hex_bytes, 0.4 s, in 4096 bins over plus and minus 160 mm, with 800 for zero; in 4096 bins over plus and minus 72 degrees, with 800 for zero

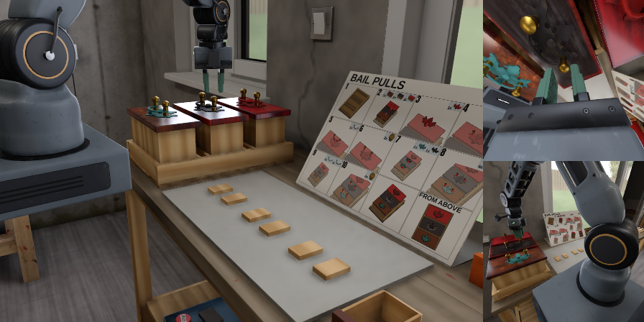R -74 162 1095, 0 100 0, 99 0 12, 25. Base. Camera 376, 0 32 95, 100 0 0

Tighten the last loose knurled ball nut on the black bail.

6D96BB6097FB8044E850D800800800
